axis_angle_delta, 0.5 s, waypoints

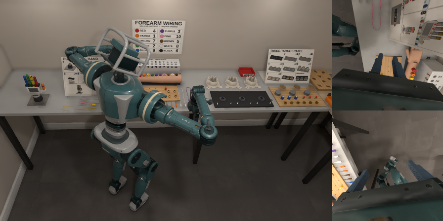R 290 -343 1023, 0 0 -100, -71 -70 0, 110. L 314 312 1025, 0 0 -100, 86 51 0, 27. Base. Camera -707 -774 2120, 60 38 -71, 59 -81 6

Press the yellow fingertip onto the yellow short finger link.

right position: 0.0 0.0 0.0
left position: 9.5 -15.4 -5.9; rotation: -0.03 -0.05 -1.00 6.8
base: 0.0 0.0 0.0
